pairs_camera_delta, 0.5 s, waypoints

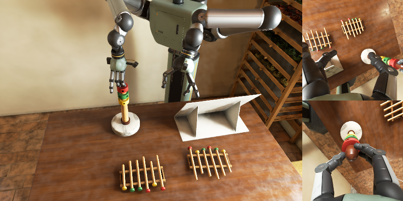R -153 -95 1121, 0 75 66, -20 64 -74, 31, tips 0 -26 144, 23 12 146, 0 23 146, -23 78 145. L 106 -53 989, -31 91 29, -94 -34 6, 81, tips 0 51 145, 23 -102 129, 0 -48 146, -23 -103 129. Base. Camera 1036, 2 -73 -68

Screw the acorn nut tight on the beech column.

R: position x=+1 y=+4 z=-5 rotation rx=+1.0 ry=-44.1 rz=-40.7 grip=+9 thumb thumb_x=+0 thumb_y=-5 thumb_z=+1 index index_x=+0 index_y=+15 index_z=+1 middle middle_x=+0 middle_y=+4 middle_z=+0 ring ring_x=+0 ring_y=+24 ring_z=-15 | L: position x=+0 y=+0 z=+0 grip=+1 thumb thumb_x=+0 thumb_y=+0 thumb_z=+0 index index_x=+0 index_y=+1 index_z=+1 middle middle_x=+0 middle_y=+0 middle_z=+0 ring ring_x=+0 ring_y=+1 ring_z=+0 | base forward=+0 left=+0 turn_left=+0.0
